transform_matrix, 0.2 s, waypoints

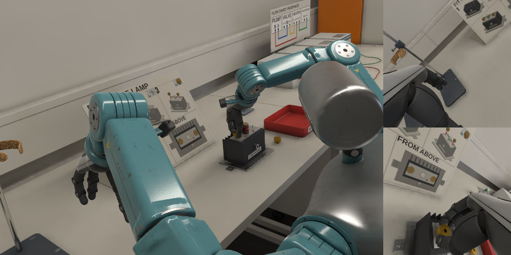R 567 -187 111, 0 0 -100, 81 -59 0, 15, tips 14 33 123, 24 63 124, 5 63 124. L 429 399 231, 0 0 -100, -100 0 0, 96, tips 15 12 123, 21 -106 124, 4 -106 125. Base. Camera -86 703 603, 64 -67 -39, -75 -65 -10
right matrix: 0.588 0.809 0.000 0.567 0.809 -0.588 0.001 -0.187 0.000 -0.001 -1.000 0.111; gripper: 0.015; thumb: 0.014 0.033 0.123; index: 0.024 0.063 0.124; middle: 0.005 0.063 0.124
left matrix: 0.000 -1.000 0.000 0.429 -1.000 0.000 0.000 0.399 0.000 0.000 -1.000 0.231; gripper: 0.096; thumb: 0.015 0.012 0.123; index: 0.021 -0.106 0.124; middle: 0.004 -0.106 0.125
base: 0.000 0.000 0.000

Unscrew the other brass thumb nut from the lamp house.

right matrix: 0.148 0.989 -0.001 0.568 0.989 -0.148 0.001 -0.188 0.000 -0.001 -1.000 0.112; gripper: 0.000; thumb: 0.019 0.067 0.107; index: 0.021 0.045 0.118; middle: 0.005 0.047 0.117
left matrix: 0.000 -1.000 0.000 0.429 -1.000 0.000 0.001 0.398 -0.001 0.000 -1.000 0.232
